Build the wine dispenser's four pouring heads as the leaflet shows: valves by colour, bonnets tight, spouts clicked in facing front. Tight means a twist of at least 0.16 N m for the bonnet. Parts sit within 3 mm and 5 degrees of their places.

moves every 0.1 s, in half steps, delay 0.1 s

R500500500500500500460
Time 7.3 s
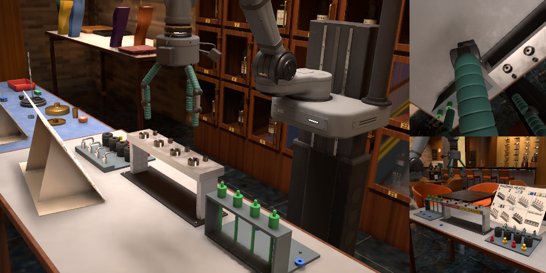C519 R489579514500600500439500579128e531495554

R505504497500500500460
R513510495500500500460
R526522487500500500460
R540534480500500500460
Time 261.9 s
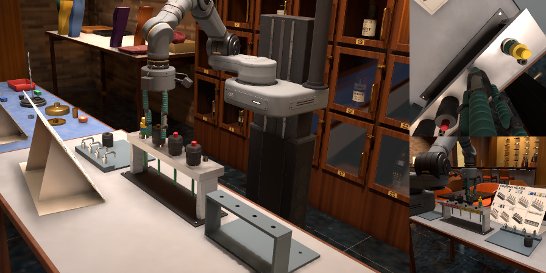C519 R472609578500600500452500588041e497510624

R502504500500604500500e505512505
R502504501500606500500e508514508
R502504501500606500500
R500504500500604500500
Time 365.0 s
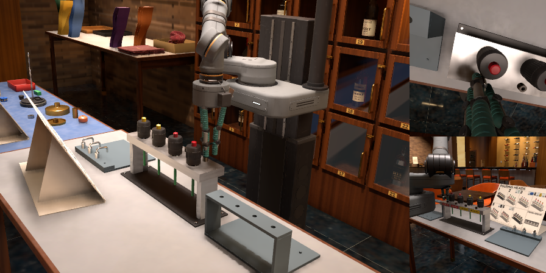C519 R510613549500600498400500490019e514514604

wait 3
R500502500
R500504500
R500504500
hold
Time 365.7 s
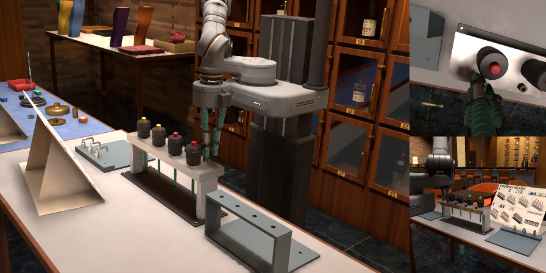C519 R510614549500600498400499490019e514514604

hold
R500506500
R500510500
hold
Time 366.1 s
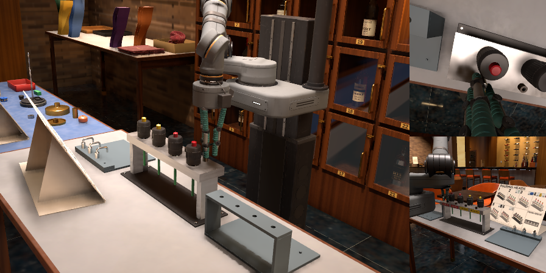C519 R510614549500600498400499490019e513514603

hold
R500512500
R500514500
R500518500
R502520500
hold
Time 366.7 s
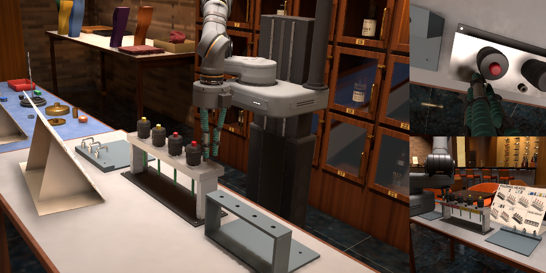C519 R510614549499600498400499490019e514514603

hold
R500522500
R500524500
R500526500
hold
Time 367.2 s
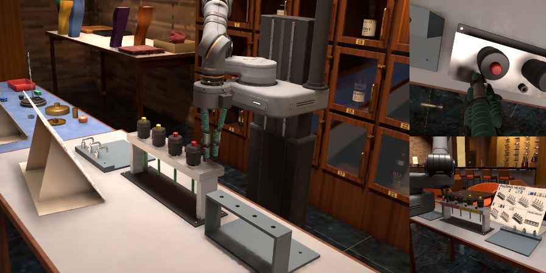C519 R510614549499600498400499490019e514515603

R498524499
hold
hold
R498516499
R498510500
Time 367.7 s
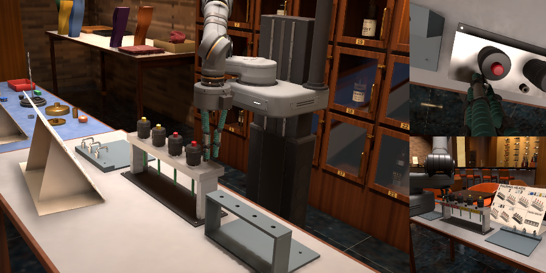C519 R510615549499600498400499490019e514515603

R500506500
R502504500
R502502500
R502500500
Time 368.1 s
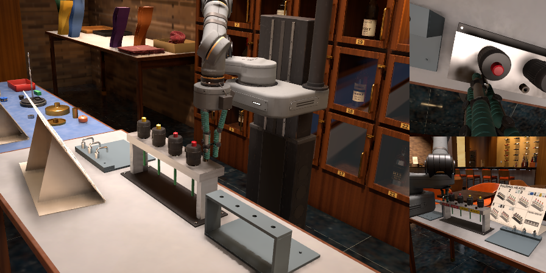C519 R510615549499600498401499490019e514515603

hold
hold
R500500500
R498498499
hold
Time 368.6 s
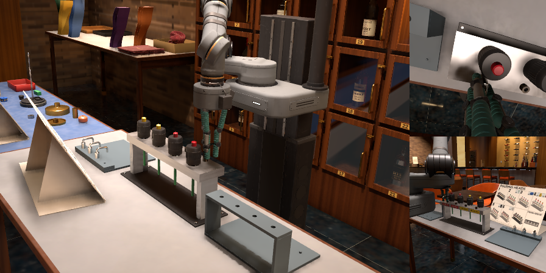C519 R511615549500600498400500490019e514515603

hold
R500500500
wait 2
R500502500
R500504500500500500515
R500502500500500500508
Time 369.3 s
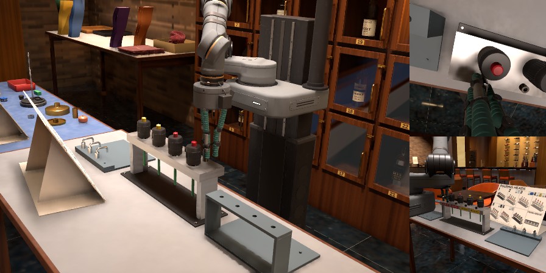C519 R510615549500600498400500490018e514514603

hold
hold
hold
R500498500502502500500
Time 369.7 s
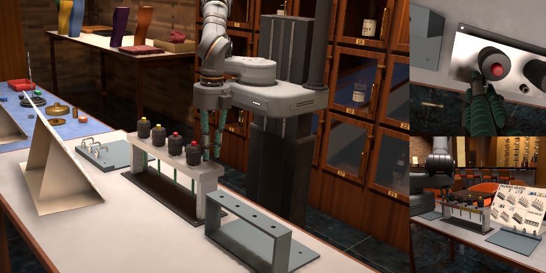C519 R510615549500600498400500490026e514514603

R498496499504502499500
R497496497504502499500
R498496499
R498498500
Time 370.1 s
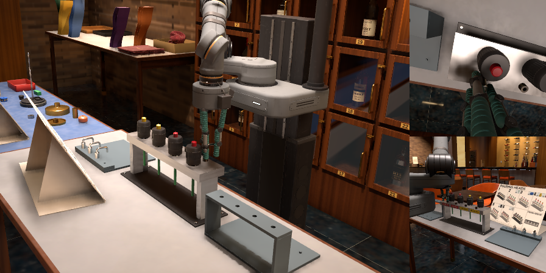C519 R510614549500600500400500492026e513515602

hold
hold
hold
R500500500497502505500
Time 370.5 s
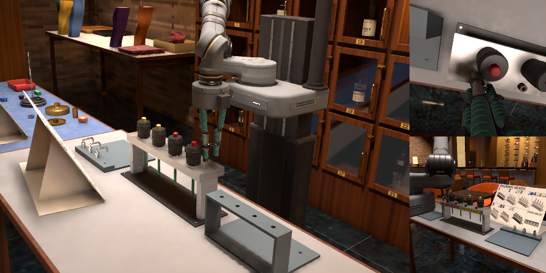C519 R510614549500600500400500492026e513515602

R502500501494506510500
R505498503495508512500
R504498501494506510500
hold
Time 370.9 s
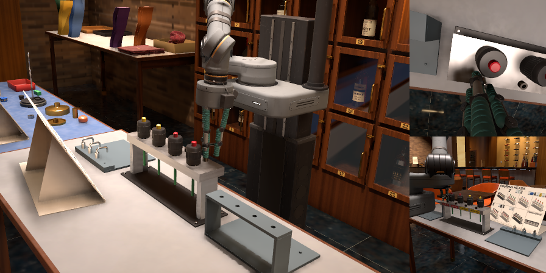C519 R511614549494600497400494496026e516514604

hold
hold
R500500500500500500497
hold
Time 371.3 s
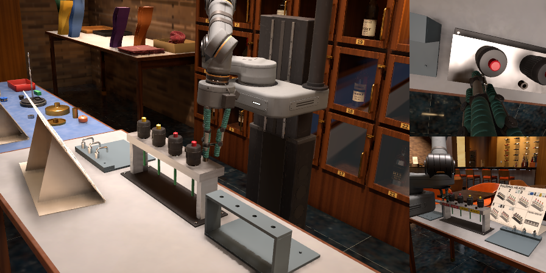C519 R510614549492600496400492497025e517513605

R500500500500500500489
hold
hold
hold
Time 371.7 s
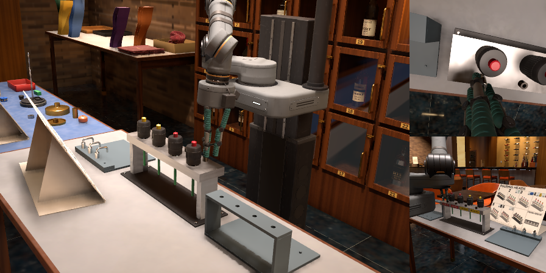C519 R510614549492600496400492497020e517513605

hold
R502500500500500500505
hold
hold
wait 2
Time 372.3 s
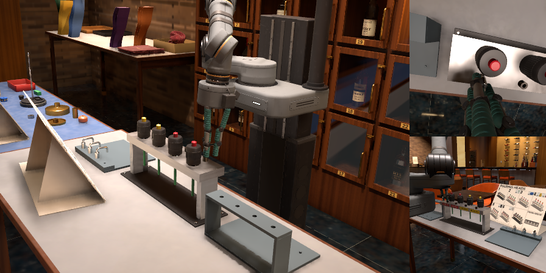C519 R510614549492600496400492497019e517513605

hold
hold
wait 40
R500498500
R500496500501498498500
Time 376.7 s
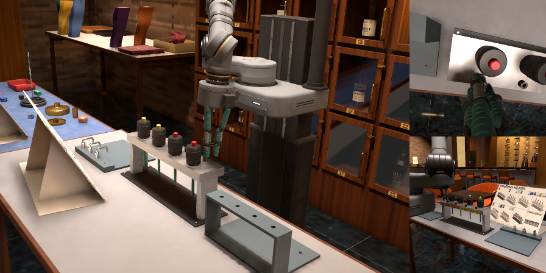C519 R511614549492600496400492497019e517513605

R500490498503496495500
R500482498502496493500
R498474499502494493500
R498468499503494495500e493494504
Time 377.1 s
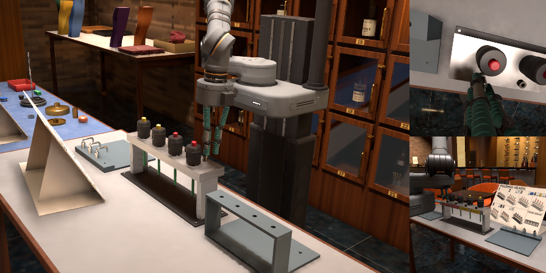C519 R510611549496600497400496494019e515512604

R498468500503496495500
R500468500503498495500
R500472500501498498500
R498478500
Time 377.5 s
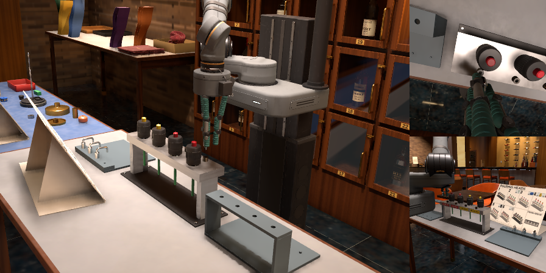C519 R510604549500600499400500491019e514511605

R498492500
R500504500
R500516500
R500524500
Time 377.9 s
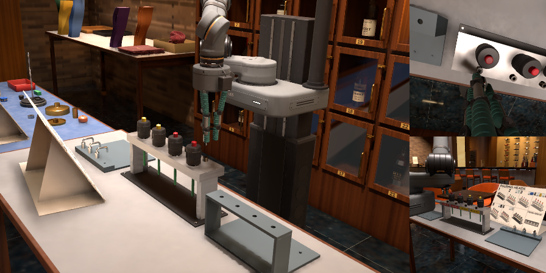C519 R510602549500600499400500490019e513509605

R500526500
R500524500
R500520500
R500516502
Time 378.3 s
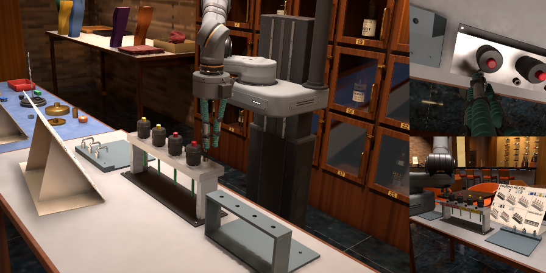C519 R510608549500600499400500490019e513512604

R500510502
R500508500
hold
R500504498
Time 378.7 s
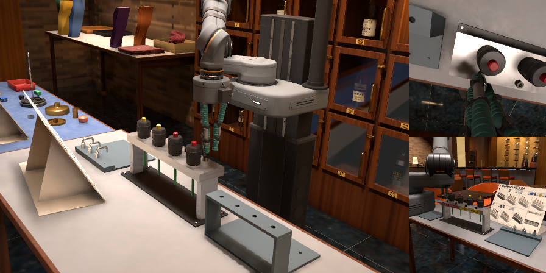C519 R510610549500600499400500490019e513513603

R500502500
hold
hold
hold
R500500500501502498500
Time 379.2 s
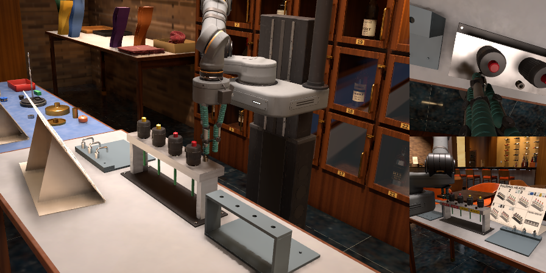C519 R510611549500600499400500490019e513513603

R498500500
R498502500501500498500
R500504502
R500506502
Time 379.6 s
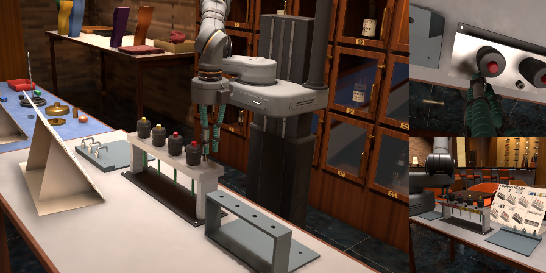C519 R510611549502600500400502491019e513513603

R500508502
R498508500
hold
hold
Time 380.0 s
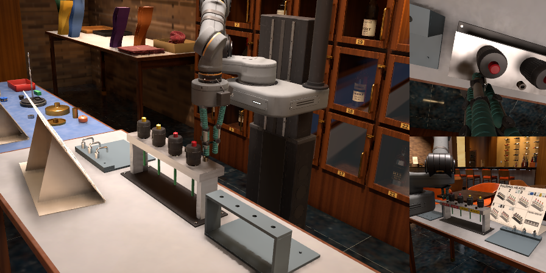C519 R510612549502600500400502491019e513514602

hold
R498502500
R498504500
hold
hold
